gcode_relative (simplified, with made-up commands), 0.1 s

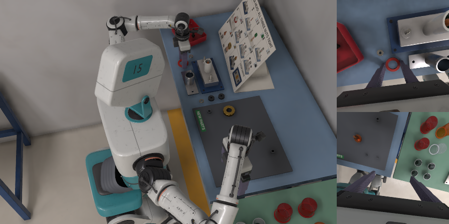R 320 -300 173, 0 0 -100, 0 -100 0, 128. L 392 431 6, 0 0 -100, -12 -99 0, 53. Base. Camera -43 -844 1425, 15 57 -81, 95 -32 -4

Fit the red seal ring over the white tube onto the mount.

T2 G91 G1 X0.0 Y0.0 Z8.1 A0.0 B0.0 C0.0 S46.1
